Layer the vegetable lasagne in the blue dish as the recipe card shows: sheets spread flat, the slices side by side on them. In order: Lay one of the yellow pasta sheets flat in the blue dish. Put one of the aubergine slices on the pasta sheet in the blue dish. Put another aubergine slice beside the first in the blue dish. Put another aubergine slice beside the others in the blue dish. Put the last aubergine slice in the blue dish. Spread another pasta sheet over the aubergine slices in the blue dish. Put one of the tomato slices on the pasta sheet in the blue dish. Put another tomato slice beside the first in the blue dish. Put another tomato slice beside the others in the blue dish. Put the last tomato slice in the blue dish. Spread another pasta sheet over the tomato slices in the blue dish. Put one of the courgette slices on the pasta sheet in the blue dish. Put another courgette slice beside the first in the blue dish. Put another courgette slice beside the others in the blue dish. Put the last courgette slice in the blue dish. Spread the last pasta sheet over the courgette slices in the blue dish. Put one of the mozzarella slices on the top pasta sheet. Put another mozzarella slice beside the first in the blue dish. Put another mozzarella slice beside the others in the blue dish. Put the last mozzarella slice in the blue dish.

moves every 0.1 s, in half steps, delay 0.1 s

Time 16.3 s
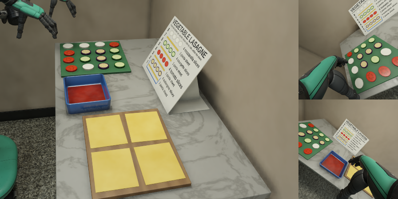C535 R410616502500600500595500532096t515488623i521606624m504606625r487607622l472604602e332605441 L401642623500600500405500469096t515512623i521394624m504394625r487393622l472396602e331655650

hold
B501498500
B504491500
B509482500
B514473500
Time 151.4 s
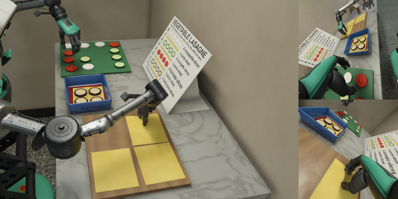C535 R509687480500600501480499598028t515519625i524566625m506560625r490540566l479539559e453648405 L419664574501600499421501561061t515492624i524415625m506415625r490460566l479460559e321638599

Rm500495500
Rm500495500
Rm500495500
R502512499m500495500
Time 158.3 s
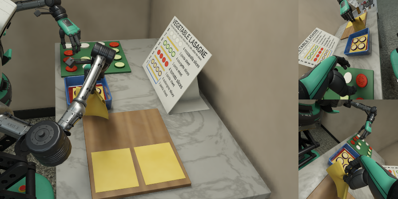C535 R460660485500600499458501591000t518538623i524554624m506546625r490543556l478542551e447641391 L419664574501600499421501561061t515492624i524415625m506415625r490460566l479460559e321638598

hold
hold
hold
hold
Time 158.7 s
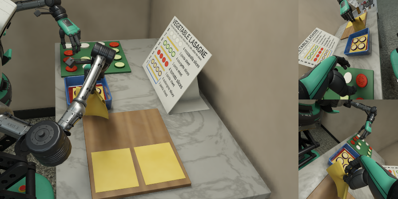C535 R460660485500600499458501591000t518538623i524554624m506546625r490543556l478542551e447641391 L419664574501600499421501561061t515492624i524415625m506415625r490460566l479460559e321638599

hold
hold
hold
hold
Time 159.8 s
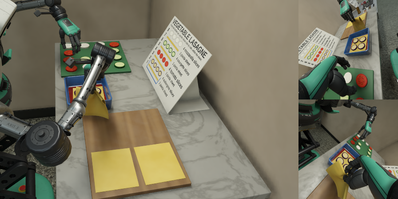C535 R460660485500600499458501591000t518538623i524554624m506546625r490543556l478542551e447641391 L419664574501600499421501561061t515492624i524415625m506415625r490460566l479460559e321638598

R495506507500498500500
R495508515500496500500
R494508521500494500500
R491510526502494499500
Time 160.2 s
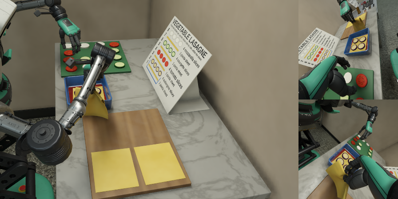C535 R459662487500600499456501590000t518538623i524554624m506546625r490543556l478542551e448640393 L419664574501600499421501561061t515492624i524415625m506415625r490460566l479460559e321638599

R488510529502492499500
R488512532502492499500
R489514533500494500500
R489516533500496500500
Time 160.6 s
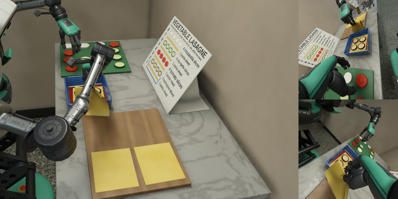C535 R457664493501600500452500588000t518538623i524554624m506546625r490543556l478542551e450641396 L419664574501600499421501561061t515492624i524415625m506415625r490460566l479460559e321638599

R489516530t500523490
R489516530
R488516529e507500518
R487518530e507500518
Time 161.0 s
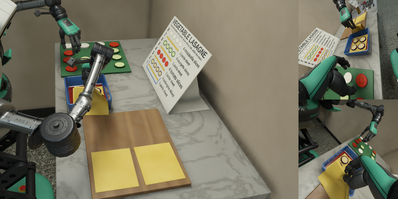C535 R455667499500600500451501587000t518538623i524554624m506546625r490543556l478542551e452643401 L419664574501600499421501561061t515492624i524415625m506415625r490460566l479460559e321638599

R489518530502502499500e506502519
R492518531e506506522
R494518529e506504522
R492520531501502502500
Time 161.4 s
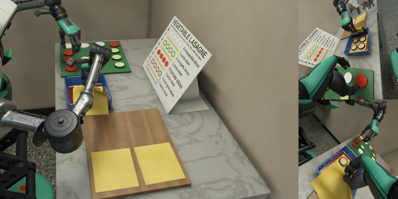C535 R453672506501600500452500588000t518538623i524554624m506546625r490543556l478542551e454643407 L419664574501600499421501561061t515492624i524415625m506415625r490460566l479460559e321638599

R492518531
R489518530500502500500
R491518529500504500500
R491518529
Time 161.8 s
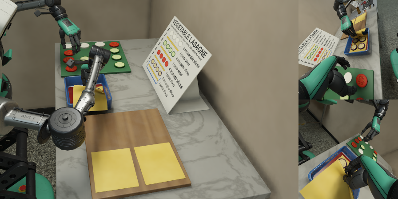C535 R451675512500600500453500588000t518538623i524554624m506546625r490543556l478542551e455644411 L419664574501600499421501561061t515492624i524415625m506415625r490460566l479460559e321638599

R491520529
R489522530502502499500
R491524529502504499500
R490524528
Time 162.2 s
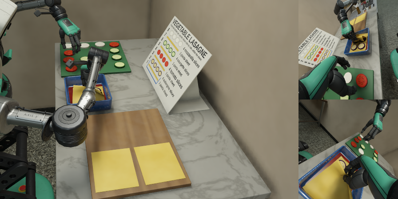C535 R449679518500600500455500589000t518538623i524554624m506546625r490543556l478542551e455646415 L419664574501600499421501561061t515492624i524415625m506415625r490460566l479460559e321638599

R491522526500502500500
R491518524500502500500
R493514519
R493510514
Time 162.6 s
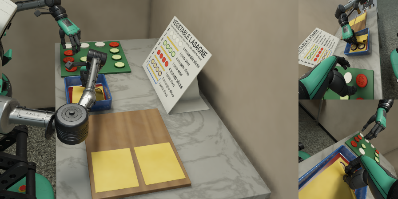C535 R447684523500600500456500590000t518538623i524554624m506546625r490543556l478542551e456648420 L419664574501600499421501561061t515492624i524415625m506415625r490460566l479460559e321638599

R497506508
hold
R498500501
hold
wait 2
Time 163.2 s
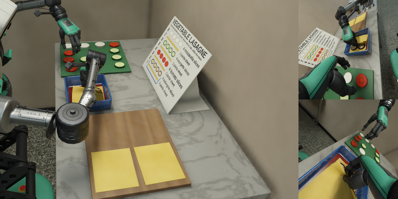C535 R447685524500600500456500590000t518538623i524554624m506546625r490543556l478542551e456648421 L419664574501600499421501561061t515492624i524415625m506415625r490460566l479460559e321638599

hold
R499498498503500500500
R500498497507500502500
R502498499511500504500e497504481
R502498499515502505500
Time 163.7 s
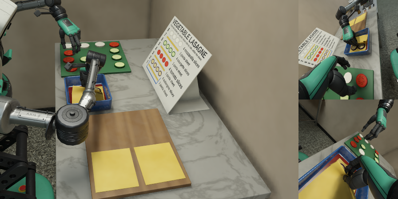C535 R447685524500600503456497590000t518538623i524554624m506546625r490543556l478542551e456649420 L419664574501600499421501561061t515492624i524415625m506415625r490460566l479460559e321638599

R502496499521502506500
R500498500524500509500
R502498499525500507500
R500496500525500507500
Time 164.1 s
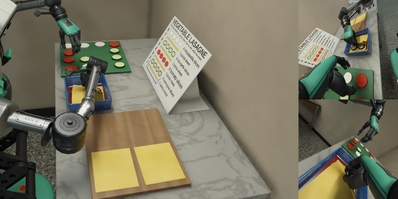C535 R447684525494598520457480588000t518538623i524554624m506546625r490543556l478542551e454654413 L419664574501600499421501561061t515492624i524415625m506415625r490460566l479460559e321638599

R500498500525500507500
R500498500526500509500
R500500500526500509500
R502498499525500507500
